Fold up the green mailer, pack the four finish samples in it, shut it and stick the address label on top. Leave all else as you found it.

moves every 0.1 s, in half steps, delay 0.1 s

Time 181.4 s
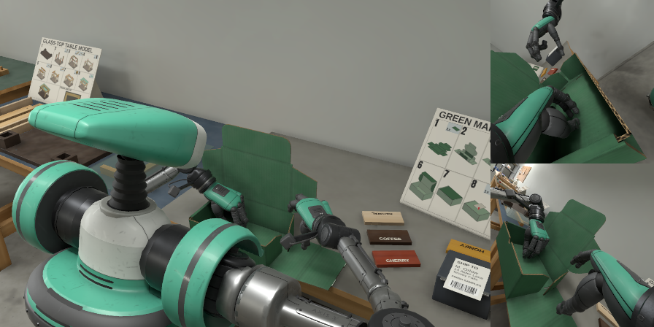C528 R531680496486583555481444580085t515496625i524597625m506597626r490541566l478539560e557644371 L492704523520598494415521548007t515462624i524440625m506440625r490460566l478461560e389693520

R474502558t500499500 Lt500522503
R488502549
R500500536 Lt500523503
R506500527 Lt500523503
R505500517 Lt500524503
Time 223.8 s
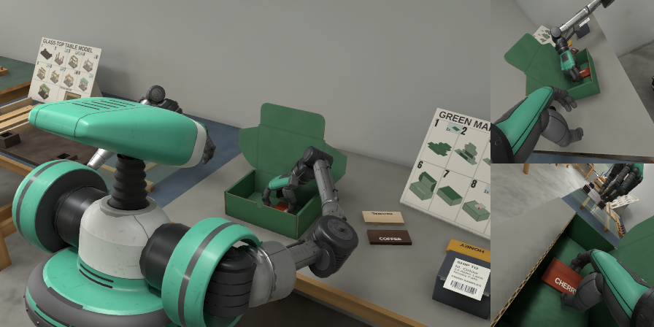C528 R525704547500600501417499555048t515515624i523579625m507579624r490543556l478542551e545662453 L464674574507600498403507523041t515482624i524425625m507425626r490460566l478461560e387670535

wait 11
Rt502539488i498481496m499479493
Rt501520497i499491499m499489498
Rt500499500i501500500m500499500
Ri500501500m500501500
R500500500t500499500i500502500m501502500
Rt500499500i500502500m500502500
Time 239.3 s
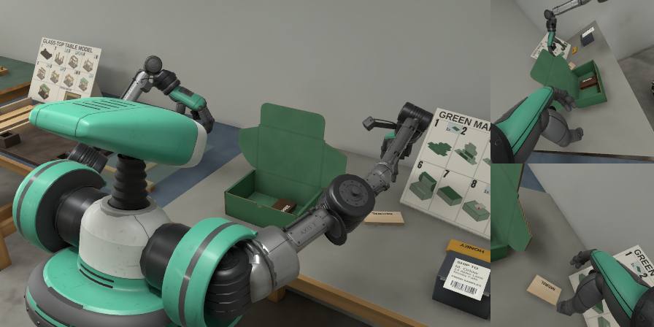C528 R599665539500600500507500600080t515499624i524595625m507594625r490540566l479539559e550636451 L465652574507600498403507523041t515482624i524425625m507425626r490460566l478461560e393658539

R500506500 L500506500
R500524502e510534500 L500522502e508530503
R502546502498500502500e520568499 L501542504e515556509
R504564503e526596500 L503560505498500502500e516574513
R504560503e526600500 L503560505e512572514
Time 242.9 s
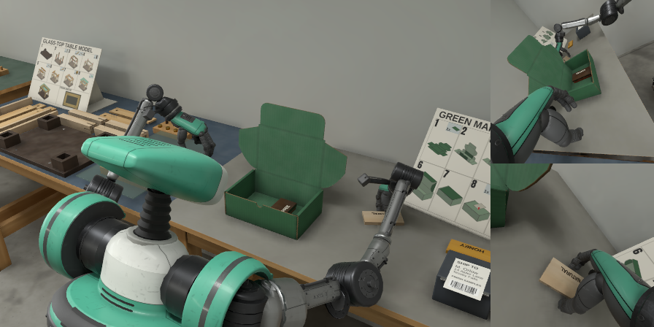C528 R600705539500600501508499600065t515505624i524580625m506589625r490540566l479539559e559686449 L464672574507600498403507523042t515482624i524425625m507425626r490460566l478461560e399687546

Rt500506500i500495500m500495500
Rt500506500i500495500m500495500
Rt500506500i500495500m500495500
Rm500495500
Rt500501500i500499500m500495500
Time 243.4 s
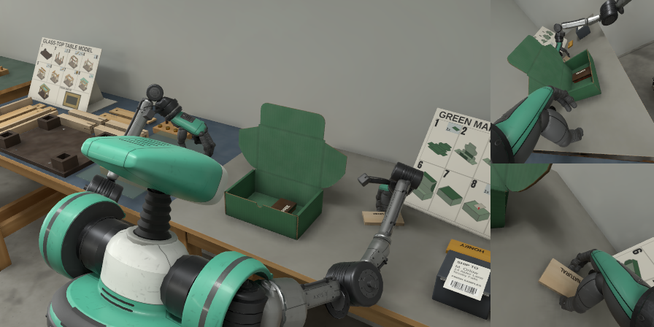C528 R600705540500600501508499600055t515510624i524578626m506583625r490540566l479539559e559686449 L464672574507600498403507523042t515482624i524425625m507425626r490460566l478461560e399687546

Rm500495500
Rm500495500
Rm500496500
Rt501510500i499496500
Rt502526496i499488498m500490497r500500497l500500498
Rt504541490i498480496m499483495
Rt504543488i498478495m499480494r500500497l501500497e508492487
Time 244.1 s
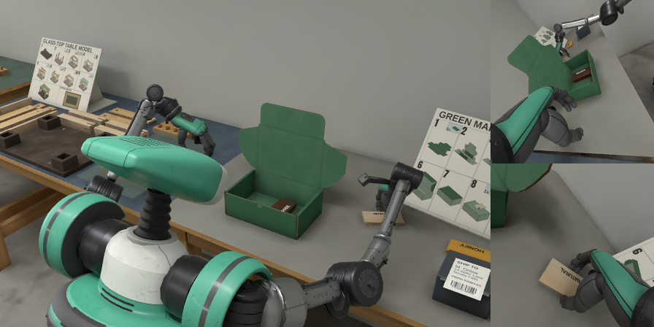C528 R600705539500600501508499600050t515512624i524577625m507578625r490540565l479540558e559686449 L464672574507600498403507523042t515482624i524425625m507425626r490460566l478461560e399687546

Rt504543487i498477495m499479494r500500497e516482478
Rt504544486r500500497l501501498e518476475
Rr500500497l500500498e518474477
Ri498477494r500500497l500500498e516474478
Re514472480
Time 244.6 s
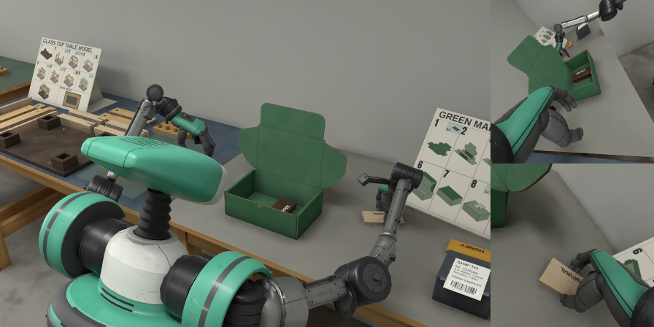C528 R600705539500600501508499600048t515513624i524577625m506577625r490540560l479540555e563680444 L464672574507600498403507523042t515482624i524425625m507425626r490460566l478461560e399687546

Rr500501497l500501498e511470484
Re511470484
Re509470485
Rr499501499l500501499e508472489
hold
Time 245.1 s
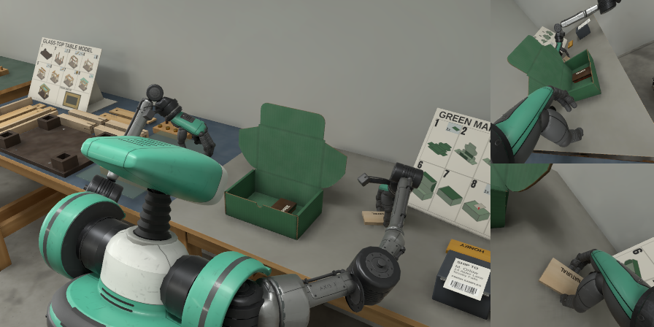C528 R600705539500600501508499600048t515513624i524577625m506577625r491541557l479541552e566671441 L464672574507600498403507523042t515482624i524425625m507425626r490460566l478461560e399687546

hold
Rr500501499l500500499
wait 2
R500496498
R498480498
R493452495500496500500
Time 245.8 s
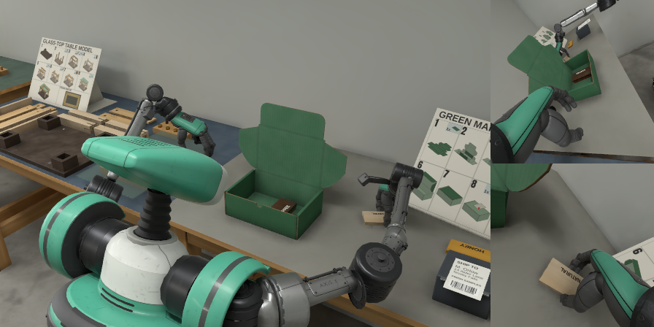C528 R600705539500600500508500600048t515513624i524577625m506577625r490542556l478541551e566670441 L465672574507600498403507523042t515482624i524425625m507425626r490460566l478461560e399687546

R484428489500492500500
R470418475500482500500
R461420457500470500500e511472473
R463432431500454500500e514482454
R468444411500444502500e515490450
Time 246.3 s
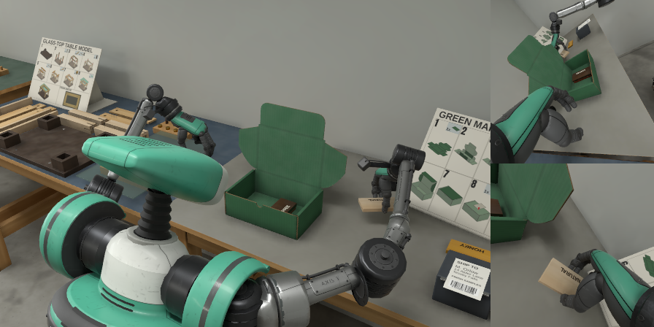C528 R593687533500600500491500600048t515513624i524577625m506577625r490542556l478541551e568664435 L465672574507600498403507523042t515482624i524425625m507425626r490460566l478461560e399687546

R460460414500440502500e512498455
R442466433500440502500
R411472465500448502500
R386478493498456502500
R375484519498462502500
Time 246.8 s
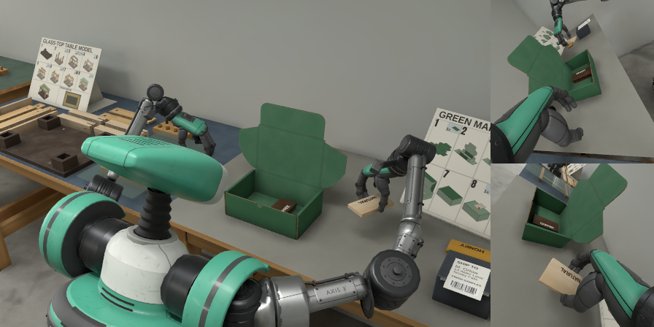C528 R577677517500600501446499584048t515513624i524577625m506577625r490542556l478541551e569665428 L465672574507600498403507523042t515482624i524425625m507425626r490460566l478461560e399687546

R376488538498466502500e488494545
R383494553500472502500e482492558
R392496565500476500500e474492571
R397500572500478500500e466492579
R400504574500480500500e460492582
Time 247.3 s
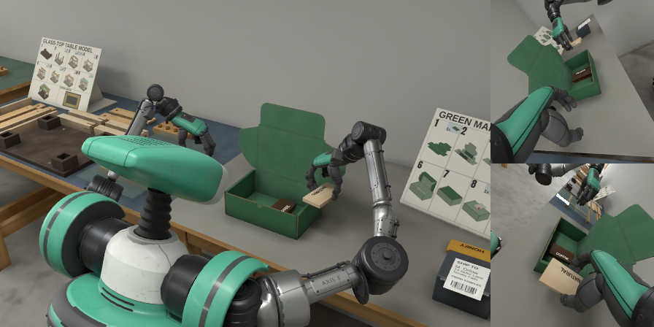C528 R548675530500600500425500566048t515513624i524577625m506577625r490542556l478541551e564663444 L465672574507600498403507523042t515482624i524425625m507425626r490460566l478461560e399687546

R406510573500482502500e454494578
R416518567502484502500
R439540547502488500500
R465564529
R486578514502498500500
